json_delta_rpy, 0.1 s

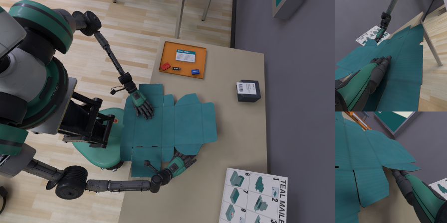R 647 -149 794, 32 16 -93, 56 76 33, 29, tips 54 104 75, 27 142 98, 4 153 102, -18 144 98, -40 121 88. L 364 127 737, 23 -23 -95, -68 66 -33, 33, tips 56 -104 75, 26 -146 94, 3 -157 95, -19 -149 92, -40 -123 84. Base. Camera 538 -208 1756, -1 33 -94, 98 17 5

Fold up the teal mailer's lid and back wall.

{"right": {"position": {"x": -7.2, "y": 4.1, "z": 19.9}, "rotation": {"roll": -0.4, "pitch": -3.0, "yaw": 5.5}}, "left": {"grip": 0.30, "middle": {"middle_x": 0.0, "middle_y": 0.6, "middle_z": 1.9}}}
